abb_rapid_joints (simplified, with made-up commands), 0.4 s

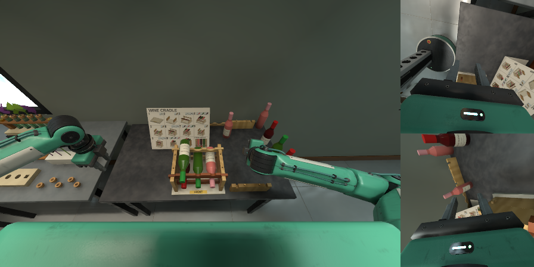R joints 43 55 -73 135 8 -89 -4, 506 -241 282, 73 -15 -67, -66 13 -74, 49. L joints 26 81 -34 130 79 -89 -45, 400 399 321, 0 0 -100, 100 2 0, 38. Torso joints 799. Base. Head 0 49. Camera 131 1 826, 65 0 -76, 0 -100 0
T_ROB_R: MoveAbsJ [42.6,54.6,-72.6,134.6,7.8,-88.8,-4.2], v10, fine, tool0;
T_ROB_R: g_MoveTo 49.2;
T_ROB_L: MoveAbsJ [26.2,80.7,-34.2,129.6,78.7,-89.3,-44.7], v10, fine, tool0;
T_ROB_L: g_MoveTo 38.3;
Set_torso [798.8];
Set_base [0.0,0.0,0.0];
Set_head [0.0,49.3];

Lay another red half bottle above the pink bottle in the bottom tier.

T_ROB_R: MoveAbsJ [47.7,62.6,-64.7,126.5,38.1,-83.2,-12.6], v200, fine, tool0;
Set_base [-0.1,-0.1,0.0];
Set_head [0.1,49.4];
